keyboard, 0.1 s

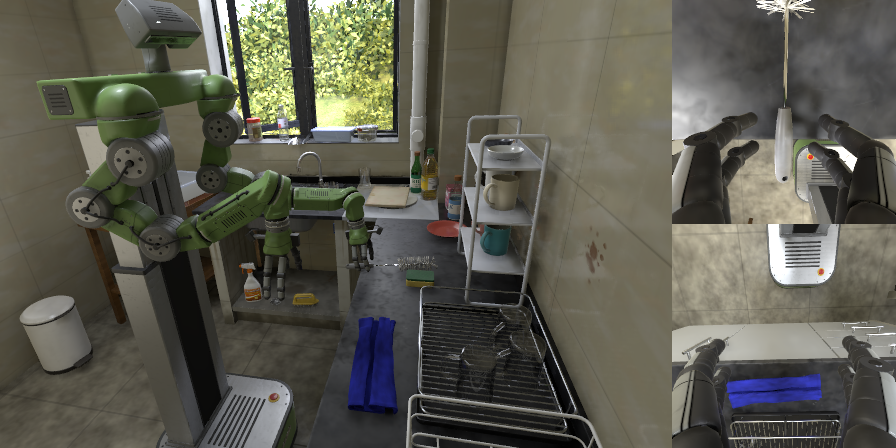R -166 531 871, 0 100 0, 22 0 98, 126, tips 18 -74 147, 18 74 147, -18 74 147, -18 -74 147. L 73 711 1262, 17 99 -4, -24 1 -97, 68, tips 18 46 147, 18 -38 147, -18 -38 147, -18 38 147. Camera 739, -2 40 92, 100 5 0

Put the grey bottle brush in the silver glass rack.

L> f2 s1 x19 thumb 0 -3 0 index 0 3 0 middle 0 3 0 ring 0 -3 0
